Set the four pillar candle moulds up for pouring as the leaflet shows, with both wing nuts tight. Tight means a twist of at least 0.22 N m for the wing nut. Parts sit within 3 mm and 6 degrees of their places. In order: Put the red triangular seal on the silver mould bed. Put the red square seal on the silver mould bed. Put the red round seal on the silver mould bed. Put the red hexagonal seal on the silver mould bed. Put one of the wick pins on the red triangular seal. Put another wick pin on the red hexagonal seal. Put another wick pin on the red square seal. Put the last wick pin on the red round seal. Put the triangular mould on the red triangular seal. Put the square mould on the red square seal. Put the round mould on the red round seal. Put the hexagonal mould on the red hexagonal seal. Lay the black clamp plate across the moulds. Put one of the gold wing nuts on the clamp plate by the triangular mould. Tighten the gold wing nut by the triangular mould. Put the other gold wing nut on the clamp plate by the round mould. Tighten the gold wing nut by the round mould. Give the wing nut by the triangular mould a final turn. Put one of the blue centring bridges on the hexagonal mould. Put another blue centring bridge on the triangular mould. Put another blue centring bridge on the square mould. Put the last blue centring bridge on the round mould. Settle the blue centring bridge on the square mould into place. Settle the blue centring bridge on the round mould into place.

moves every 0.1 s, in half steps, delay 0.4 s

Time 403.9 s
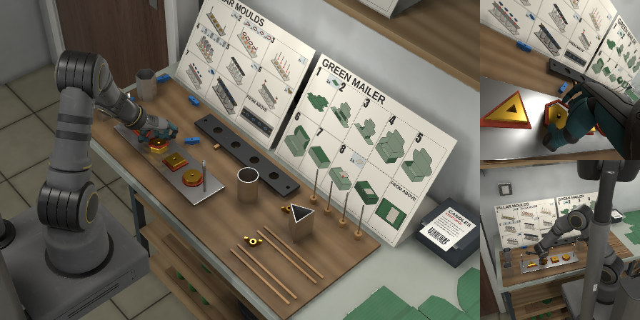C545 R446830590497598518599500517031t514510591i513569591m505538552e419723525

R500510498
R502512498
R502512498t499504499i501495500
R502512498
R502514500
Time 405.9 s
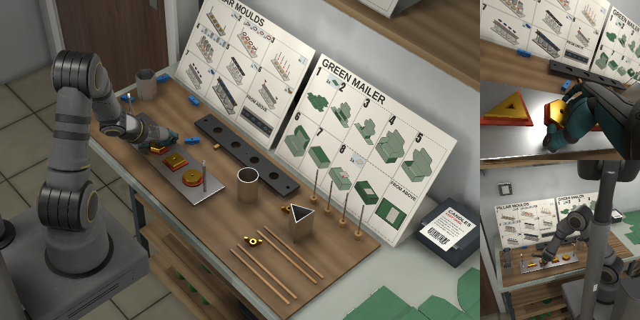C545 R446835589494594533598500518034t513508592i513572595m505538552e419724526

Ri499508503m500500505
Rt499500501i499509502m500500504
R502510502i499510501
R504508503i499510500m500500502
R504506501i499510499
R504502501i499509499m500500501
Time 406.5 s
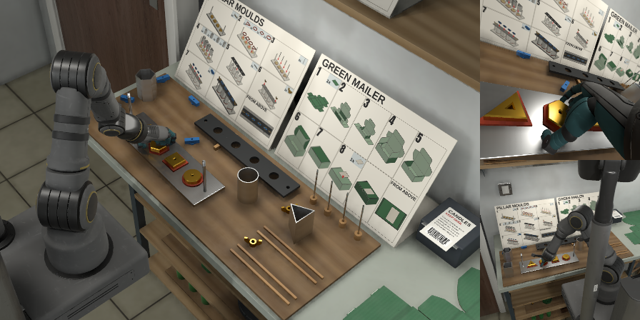C545 R446833589495594533598499518040t513502599i513573601m505536559e419724526

R502496500i499506499
R502486500i499502499
R502476500i500496499
R502468498t501505500i501491502
R502462498t501500500i500494499
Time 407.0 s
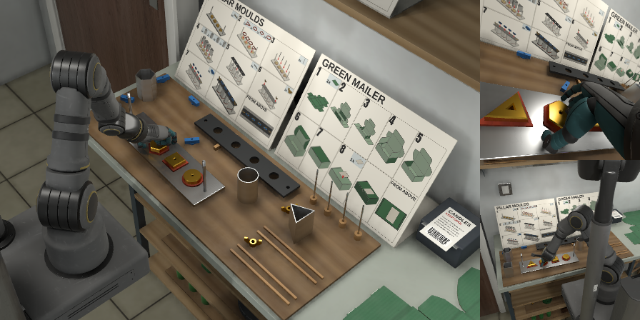C545 R446833589494594533598500518045t513502599i513583601m505536562e419723525

R502466500t500499500i500497499
hold
hold
hold
R500498498
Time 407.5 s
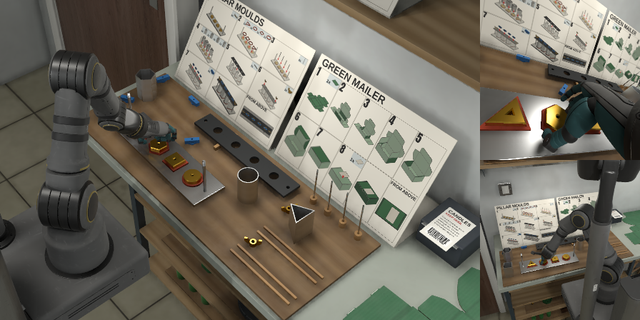C545 R446828589494594533598500518040t513504599i512577601m505536562e418721521

hold
hold
hold
Rt500498502i500503503
Rt501493504i500508504
Rt502490504i501509504
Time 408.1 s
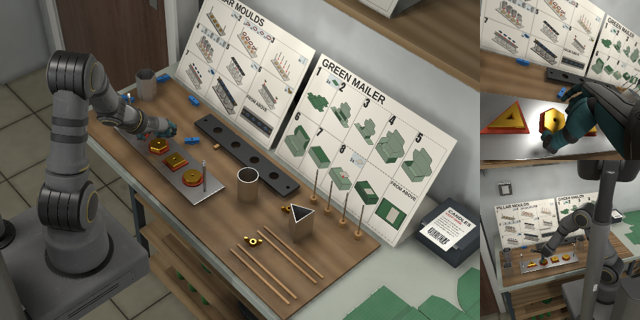C545 R446826589494594533598500518042t513502599i512577600m505536562e418720520

Rt501491502i501507501
Ri500504500
Rt499497500i500502500
hold
hold
hold
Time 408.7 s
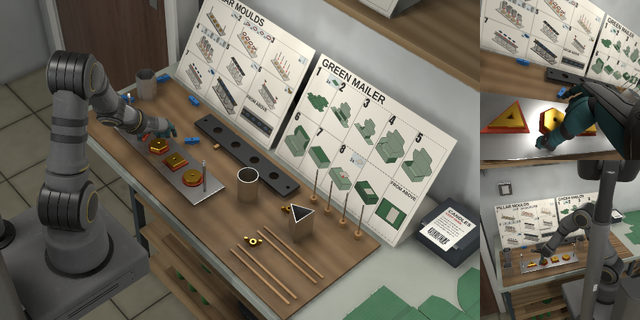C545 R446826589494594533598500518059t514491603i513588604m505536562e418720520

R525490494498496500500t500510502i500495502
R548480490496494499500t500512501i500489501
R584470481494492499500t500512501i500489501
R608464473494488499500t500511500i500489500
R629460465492486497500t500511500i500488500
R638458460490482496500t500512500i500487500
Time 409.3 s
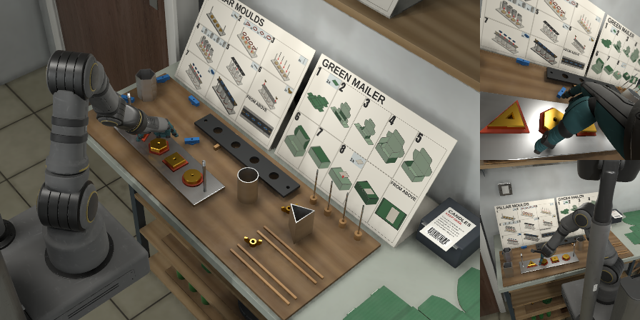C545 R447826589493594532598500519055t513494604i513587605m505536562e419719519

R643456455488480496500t500511500i500488500
R644456453487478496500t500509500i500488500
R644454449487478494500t500508500i500488500
R643456446487476494500t500509500i500492500
R641454442487474492500t500509500i500494500
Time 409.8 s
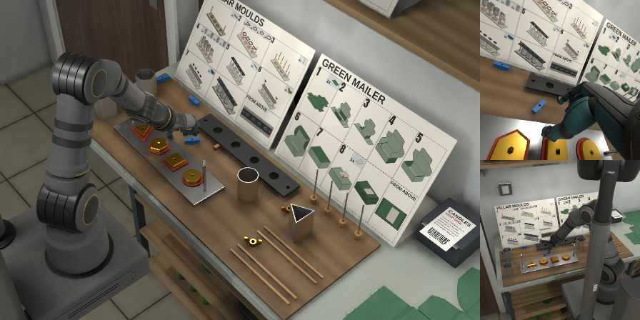C545 R469819583492596526596501527028t513511605i513567605m505536562e425717513

R640454438487474492500t500504499i501494499
R639452434487474492500t501516495i503482494m500500498
R637454429487476492500t500502500i500499500m500501500
R636454427487476492500t501510497i501493497m500500499
R632454424489476492500t499495502i498509503m500500501
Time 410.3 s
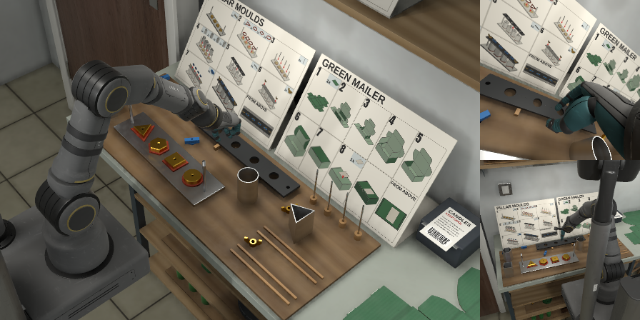C545 R496811573492598516591501541008t513524605i513553606m505536562e439718503

R631456420489478492500
R627460418489480492500e565554440
R621480419491482492500
R610504423493484493500i500501500
R588526435
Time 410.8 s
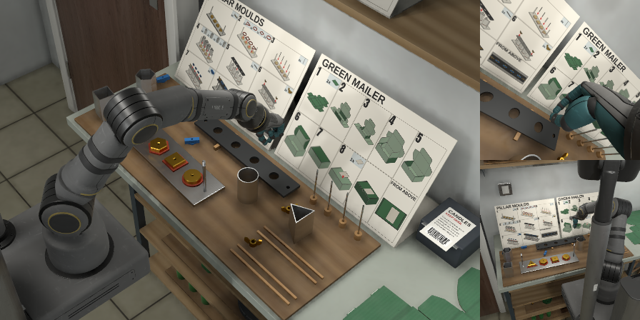C545 R523802559495600506583500556000t513531603i514547604m505536562e454725489

R563538452497492495500
R537530472
R519518485498498498500
R507508495
hold
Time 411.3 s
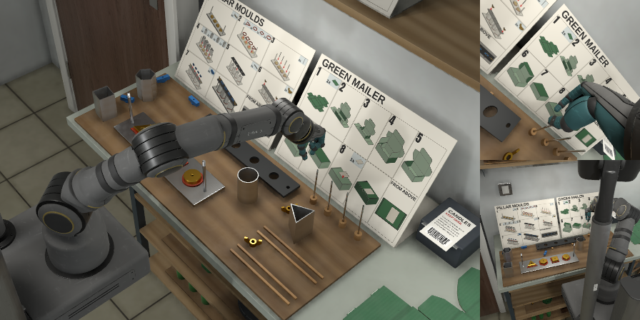C545 R544801545499600501577500564005t512527605i513552605m505537562e465736481

hold
hold
hold
hold
hold
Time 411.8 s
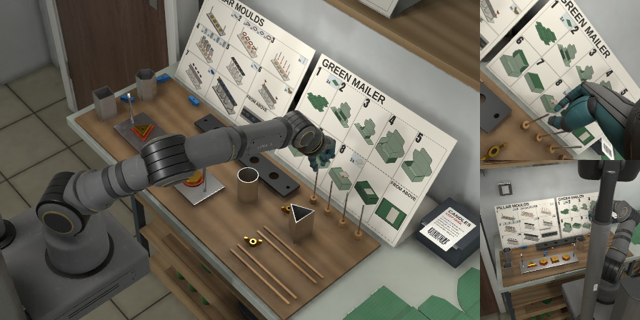C545 R547804542500600500576500565005t512527605i513552605m505537562e466738481

R498498502
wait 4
R500508502
R499518504
R499528504
R500532502
R500528500
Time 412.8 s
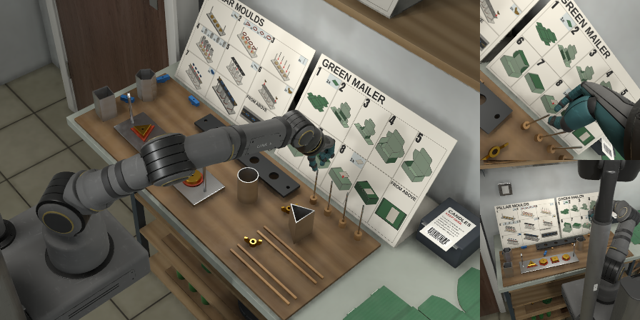C545 R547804542500600500576500565005t512527605i513552605m505537562e466738481

R500522500
hold
R500508500
hold
hold
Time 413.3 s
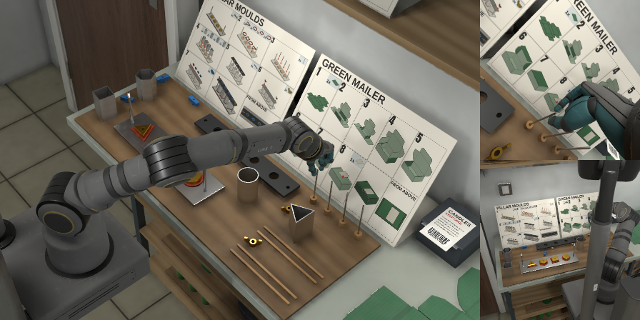C545 R547809543500600500576500565005t512527605i513552605m505537562e467740481

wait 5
Rt500506500i500495500
hold
Ri500494500
Rt500505500i501494500
Rt500505500i501494500
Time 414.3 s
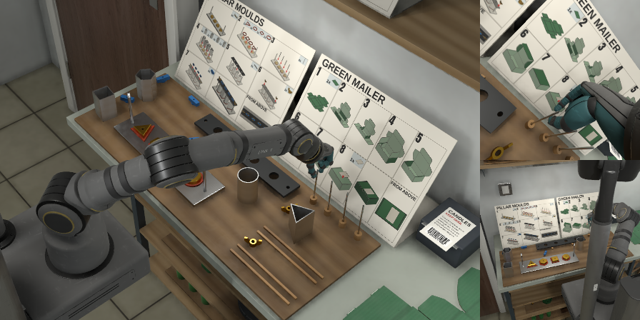C545 R547811543500600500576500565005t512527605i513552605m505537562e467740481

Rt500502499i500497499
Ri500498499m500500499
hold
R500498502
R500494502t501503499m500500499
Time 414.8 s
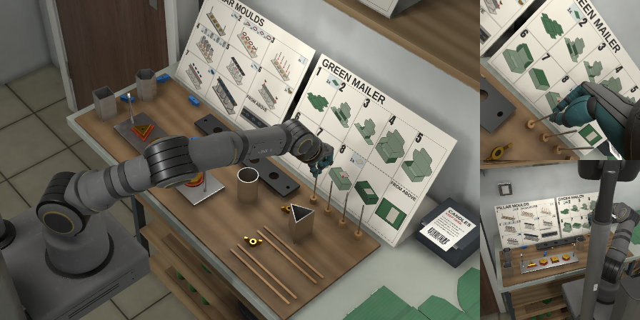C545 R547810543500600500576500565000t512532605i514546606m505537562e467740481

R500490500
R500484500
R500470500
R500450500
R500442500
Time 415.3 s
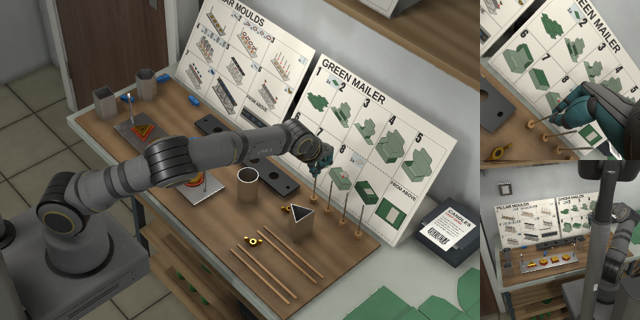C545 R547810543500600500576500565000t512530605i514543605m505537561e467740481

R500448500
R500464500
hold
hold
hold
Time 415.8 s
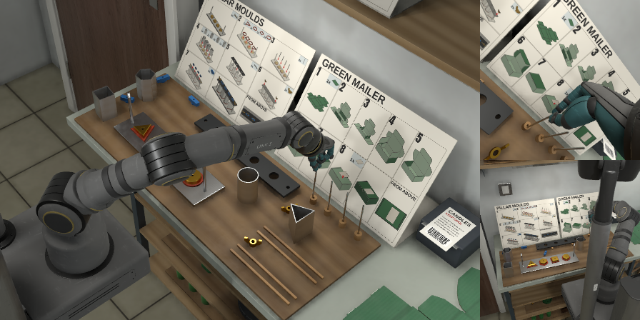C545 R547803543500600500576500565000t513530605i514543605m505537561e465737481

hold
hold
R480498511
R456496523
R424496540
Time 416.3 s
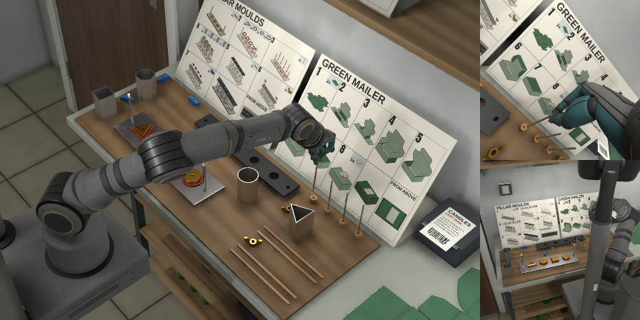C545 R547800543500600500576500565000t513530605i514543605m505537561e465737481

R400494552e447442512
R380494561502500500500e436436520
R369494568e428436529
R365494571502500500500e423440536
R365494571e420446542
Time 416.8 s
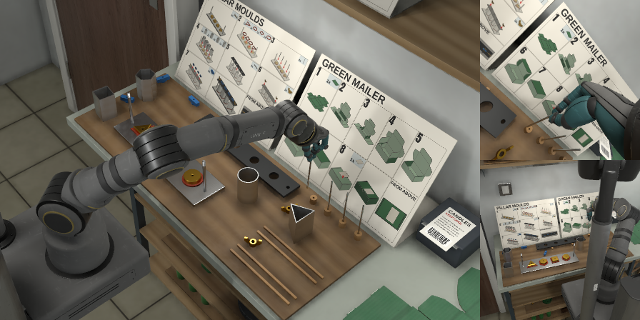C545 R540799547500600500576500565000t513530605i514543605m505537561e460731483

R365494571e418452543
R365494571500500498500e418460541
R365494571
R365492571502500498500
R365492571
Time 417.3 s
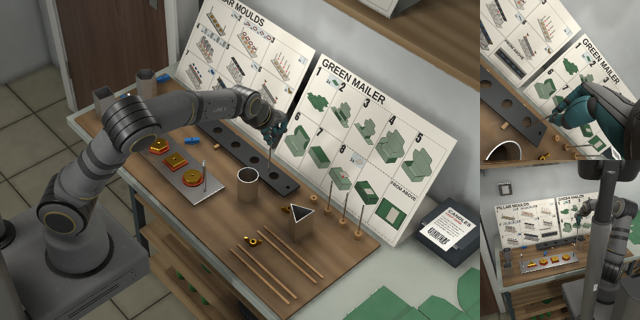C545 R515798560501600501576499565000t513530605i514543605m505537561e445719490

R365492571
R365494571
R365492571502500500500
R365494571
R365492571
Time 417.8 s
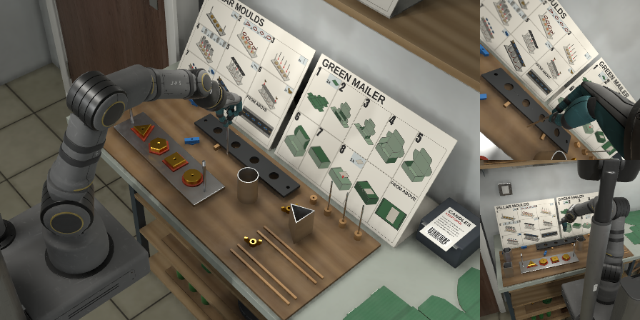C545 R488797574502600502576497565000t513530605i514543605m505537561e431714496

R365492571502500498500
R367494571
R374502566
R385512560e513520555
R407522548502500500500
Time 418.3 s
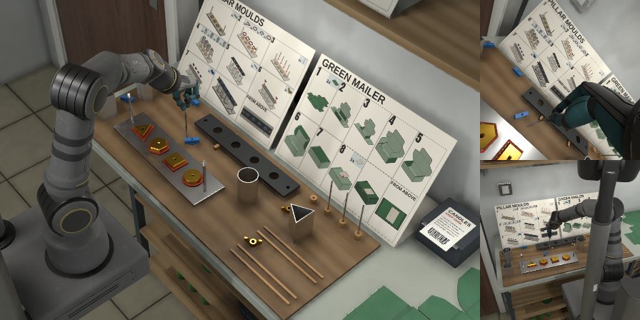C545 R461795589502600502576497565000t513530605i514543605m505537561e425713501

R431524535
R458518521
hold
hold
hold
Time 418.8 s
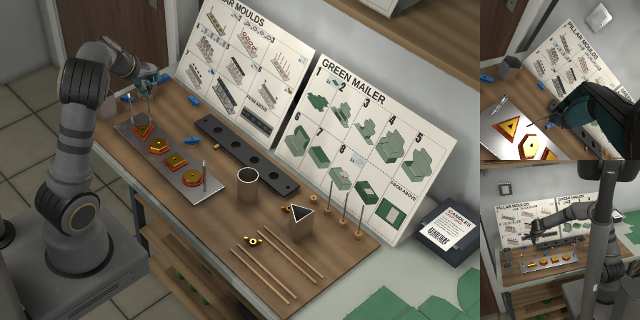C545 R439797601503600503576495565000t513530605i514543605m505537561e427717511

R502500500
hold
hold
R505510497
R507518497498500500500
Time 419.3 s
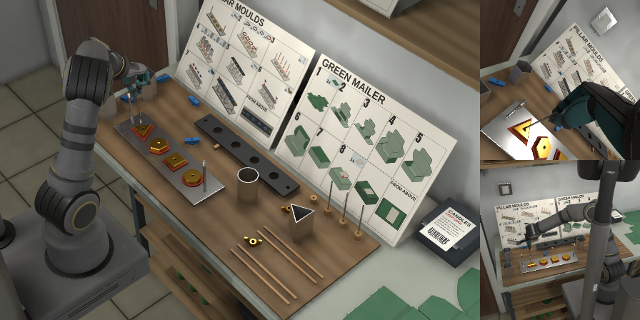C545 R434799603503600504576495565000t513530605i514543605m505537561e427717513

R507522497
R507520497
R504514499
R502510498
R502508498
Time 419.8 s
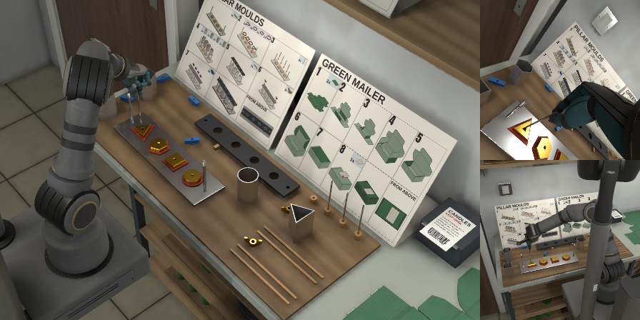C545 R435801603503600503576495565000t513530605i514543605m505537561e428718514

R502508498
R502508498
R502510500
R500512500
R500514500
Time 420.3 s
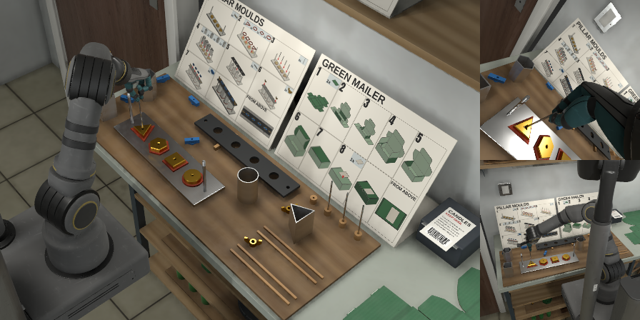C545 R435803603503600503576496565000t513530605i514543605m505537561e428719515

R500516498
R502514498
R502512498
R502508498
hold
